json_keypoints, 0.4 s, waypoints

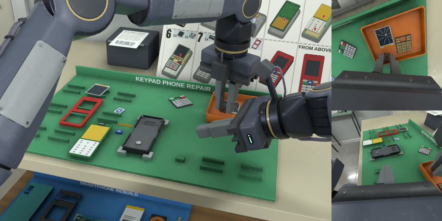R 494 107 60, -21 86 -45, 97 24 0, 0. L 624 143 43, 1 0 -100, 3 -100 0, 15. Camera -16 -212 468, 66 53 -52, 64 -77 2
{"right": {"points": [519.1, 3.1, 114.7, 483.8, 104.5, 60.2, 503.2, 109.3, 60.1]}, "left": {"points": [623.5, 142.5, 162.7, 624.8, 125.0, 42.7, 623.6, 160.4, 42.8]}}

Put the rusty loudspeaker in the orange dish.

{"right": {"points": [519.3, 3.2, 114.6, 483.5, 104.4, 60.1, 503.8, 109.4, 60.0]}, "left": {"points": [625.1, 140.1, 146.3, 626.3, 124.5, 26.3, 624.1, 156.3, 26.4]}}
